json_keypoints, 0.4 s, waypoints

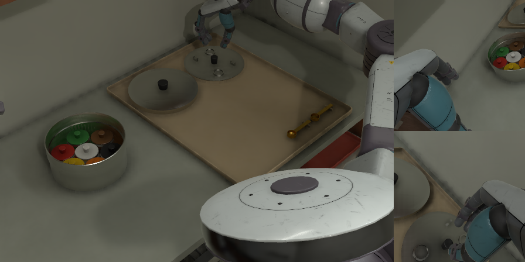R 739 -810 90, 0 0 -100, 100 8 0, 34, tips 21 31 153, 30 85 155, 6 85 154. L 806 6 264, 0 1 -100, -71 70 0, 119, tips 21 14 152, 30 -130 154, 6 -130 154. Base. Camera 23 497 1047, 38 -64 -66, -86 -51 0
{"right": {"points": [738.8, -810.4, 210.0, 711.8, -812.6, 90.0, 765.8, -808.2, 90.0], "thumb": [20.7, 30.8, 153.0], "index": [29.7, 85.3, 154.8], "middle": [5.6, 85.4, 154.3]}, "left": {"points": [805.8, 5.6, 384.1, 756.5, 55.1, 264.4, 855.2, -42.7, 263.9], "thumb": [21.4, 13.5, 151.9], "index": [29.9, -129.6, 153.6], "middle": [5.8, -130.1, 154.5]}, "base": [0.0, 0.0, 0.000]}

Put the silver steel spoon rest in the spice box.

{"right": {"points": [739.8, -812.5, 148.9, 712.7, -814.8, 28.9, 766.9, -810.3, 28.9], "thumb": [20.9, 30.6, 153.1], "middle": [5.6, 85.5, 154.3]}, "left": {"points": [805.9, 5.6, 384.0, 756.6, 55.2, 264.2, 855.3, -42.7, 263.8]}, "base": [0.0, -0.1, 0.000]}
